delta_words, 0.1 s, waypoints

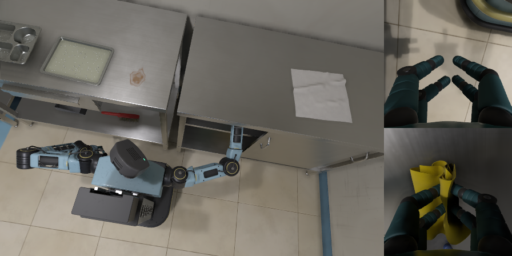R 373 1250 579, 10 92 37, 36 -38 85, 3, tips 19 -9 129, 19 10 130, -19 10 130, -19 -8 130. L -508 1581 368, 27 96 5, 2 4 -100, 13, tips 18 15 131, 19 -14 131, -19 -3 128, -19 15 131. Camera 1822, 9 93 35, 100 -9 0

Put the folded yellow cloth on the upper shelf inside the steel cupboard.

R left 1 down 1 tipnear 2 tipleft 1 close 3t500516492i500474485m500473483r500528483 L up 1 tipaway 0 open 1t500500500i500500500m500499500r500500500
